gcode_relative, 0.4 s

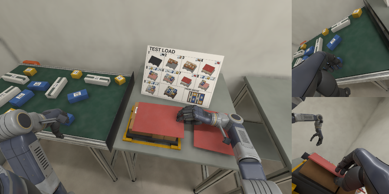R 503 -107 83, 4 84 -55, 2 55 84, 10, tips 14 31 125, 21 56 126, 4 57 124, -13 54 122, -28 53 109. L 366 387 136, 0 -1 -100, -95 -30 0, 56, tips 15 -11 125, 21 -82 126, 4 -83 125, -12 -83 122, -28 -85 109. Base. Camera 113 10 642, 68 9 -73, 12 -99 0

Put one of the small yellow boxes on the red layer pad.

T1 G91 G1 X-0.3 Y-0.2 Z0.1 A0.2 B0.0 C0.0 S22.5
T1 M100 (thumb) 0.8 -2.6 0.0
T1 M100 (index) 0.1 8.4 -0.1
T1 M100 (middle) 0.0 6.3 0.9
T1 M100 (ring) 0.6 9.2 -1.2
T1 M100 (little) 0.0 10.1 0.5
T2 G91 G1 X0.0 Y0.0 Z0.0 A0.0 B0.0 C0.0 S56.8
